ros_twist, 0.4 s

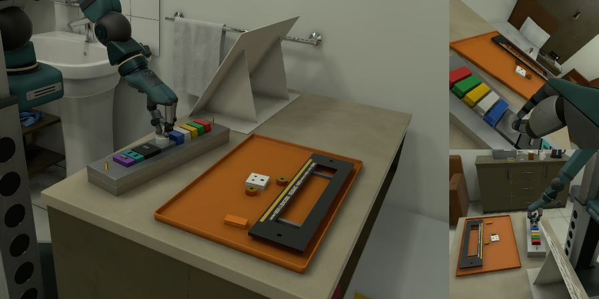R 51 -470 81, 6 -1 -100, -14 -99 1, 0, tips 15 37 124, 16 58 126, 6 43 74. Base. Camera -716 -991 475, 82 39 -43, 45 -89 6

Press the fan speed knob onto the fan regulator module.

twist: {linear: {x: 0.000, y: -0.001, z: 0.022}, angular: {x: 0.00, y: 0.00, z: 0.00}}
gripper: {position: 0.038}
thumb: {thumb_x: -0.002, thumb_y: -0.065, thumb_z: -0.001}
index: {index_x: -0.001, index_y: 0.064, index_z: -0.003}
middle: {middle_x: 0.000, middle_y: 0.000, middle_z: 0.000}
cmd_vel: {linear: {x: 0.000, y: 0.000}, angular: {z: 0.000}}
